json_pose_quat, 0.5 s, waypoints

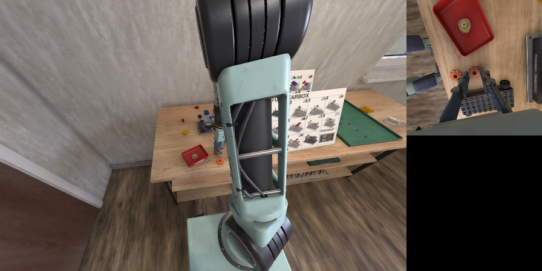R 399 -8 35, 0 0 -100, 99 13 0, 31. Base. Head -8 48. Camera -2 124 605, 66 -9 -74, -14 -99 0
{"arm": {"position": [0.399, -0.008, 0.035], "rotation": [0.000, 0.661, 0.751, 0.002], "gripper": 0.031}, "base": [0.000, 0.000, 0.000], "head": [-0.138, 0.836]}

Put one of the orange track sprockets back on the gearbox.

{"arm": {"position": [0.399, -0.007, 0.029], "rotation": [0.000, 0.660, 0.752, 0.002]}, "head": [-0.136, 0.834]}
